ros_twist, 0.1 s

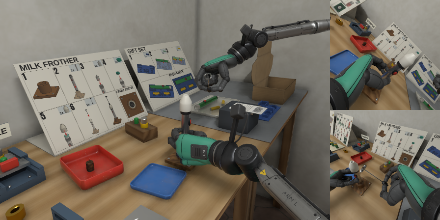R 535 -108 165, -7 50 -86, 97 22 5, 1, tips 18 35 106, 20 57 108, 7 45 63, -10 43 56, -22 42 51. L 526 36 88, 63 -76 -18, -77 -64 0, 17, tips 15 -31 124, 24 -63 125, 6 -63 125, -10 -43 56, -22 -41 51. Base. Camera 196 570 383, 56 -75 -34, -81 -59 -2

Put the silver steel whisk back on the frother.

right_twist: {linear: {x: 0.002, y: 0.043, z: 0.062}, angular: {x: 0.51, y: 0.11, z: -0.08}}
right_gripper: {position: 0.000}
right_thumb: {thumb_x: 0.000, thumb_y: 0.000, thumb_z: 0.000}
right_index: {index_x: 0.000, index_y: 0.000, index_z: 0.000}
right_middle: {middle_x: 0.000, middle_y: 0.000, middle_z: 0.000}
right_ring: {ring_x: 0.000, ring_y: 0.000, ring_z: 0.000}
right_little: {little_x: 0.000, little_y: 0.000, little_z: 0.000}
left_twist: {linear: {x: 0.000, y: 0.000, z: 0.000}, angular: {x: 0.00, y: 0.00, z: 0.00}}
left_gripper: {position: 0.002}
left_thumb: {thumb_x: 0.000, thumb_y: 0.000, thumb_z: 0.000}
left_index: {index_x: 0.000, index_y: 0.000, index_z: 0.000}
left_middle: {middle_x: 0.000, middle_y: 0.000, middle_z: 0.000}
left_ring: {ring_x: 0.000, ring_y: 0.000, ring_z: 0.000}
left_little: {little_x: 0.000, little_y: 0.000, little_z: 0.000}
cmd_vel: {linear: {x: 0.000, y: 0.000}, angular: {z: 0.00}}
